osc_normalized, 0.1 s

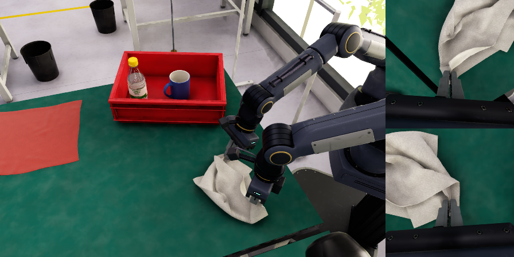R 472 344 20, 18 29 -94, 84 -55 0, 3. L 340 498 97, 4 4 -100, -2 -100 -4, 2. Camera 323 910 791, 30 -60 -75, -89 -46 1

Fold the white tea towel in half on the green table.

[0.000, 0.000, 0.000, 0.000, 0.000, 0.000, 0.94, 0.000, 0.000, 0.000, 0.000, 0.000, 0.000, 0.93]
